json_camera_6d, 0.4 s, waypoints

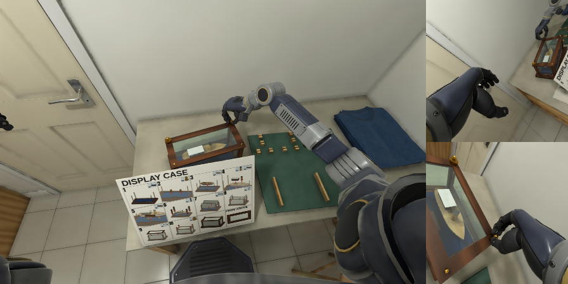R 75 -87 778, -1 53 85, -80 -52 32, 8, tips 15 36 123, 23 56 123, 6 61 124, -10 40 62, -21 39 56. L -458 0 381, 8 38 92, -36 87 -33, 66, tips 15 -6 125, 21 -87 125, 4 -87 125, -12 -88 122, -27 -89 109. Base. Head -9 56. Camera 1577, 0 -55 -83
{"right": {"position": [0.075, -0.087, 0.778], "rotation": [-0.606, 0.671, -0.427, -0.795, -0.515, 0.319], "gripper": 0.008, "thumb": [0.015, 0.036, 0.123], "index": [0.023, 0.056, 0.123], "middle": [0.006, 0.061, 0.124], "ring": [-0.010, 0.040, 0.062], "little": [-0.021, 0.039, 0.056]}, "left": {"position": [-0.458, 0.000, 0.381], "rotation": [0.930, 0.305, -0.203, -0.358, 0.874, -0.328], "gripper": 0.066, "thumb": [0.015, -0.006, 0.125], "index": [0.021, -0.087, 0.125], "middle": [0.004, -0.087, 0.125], "ring": [-0.012, -0.088, 0.122], "little": [-0.027, -0.089, 0.109]}, "base": [0.000, 0.000, 0.000], "head": [-0.149, 0.986]}

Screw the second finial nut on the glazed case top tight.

{"right": {"position": [0.075, -0.076, 0.792], "rotation": [-0.944, 0.275, -0.180, -0.329, -0.786, 0.524], "gripper": 0.000, "thumb": [0.018, 0.062, 0.111], "index": [0.022, 0.047, 0.120], "middle": [0.005, 0.045, 0.118], "ring": [-0.010, 0.041, 0.058], "little": [-0.021, 0.040, 0.053]}, "left": {"position": [-0.458, -0.003, 0.383], "rotation": [0.930, 0.305, -0.204, -0.358, 0.873, -0.332], "gripper": 0.066, "thumb": [0.015, -0.006, 0.125], "index": [0.021, -0.087, 0.125], "middle": [0.004, -0.088, 0.125], "ring": [-0.012, -0.088, 0.122], "little": [-0.027, -0.090, 0.109]}, "base": [0.000, 0.000, 0.000], "head": [-0.148, 0.986]}
